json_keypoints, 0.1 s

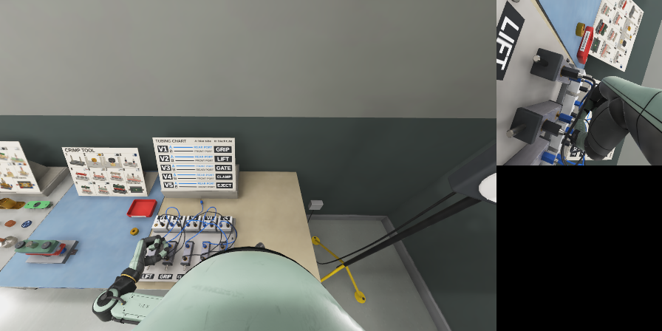R 354 366 90, 58 -71 -41, 77 63 0, 0, tips 23 47 129, 25 61 131, 8 54 75, -14 52 67. Base. Head 0 49. Camera 108 0 903, 66 0 -75, 0 -100 0
{"arm": {"points": [284.2, 450.4, 139.5, 346.0, 359.4, 90.5, 361.4, 372.1, 90.5], "thumb": [22.5, 47.0, 128.7], "index": [25.3, 61.4, 131.2], "middle": [8.4, 54.4, 75.4], "ring": [-13.5, 51.7, 67.1]}, "base": [0.0, 0.0, 0.000], "head": [0.001, 0.851]}

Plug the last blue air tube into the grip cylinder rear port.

{"arm": {"points": [284.2, 449.6, 137.3, 345.9, 358.5, 88.4, 361.5, 371.3, 88.4], "thumb": [25.5, 69.1, 114.4], "index": [30.3, 40.0, 113.9], "middle": [8.3, 53.6, 75.0], "ring": [-13.5, 52.0, 67.1]}, "base": [0.1, 0.0, 0.000]}
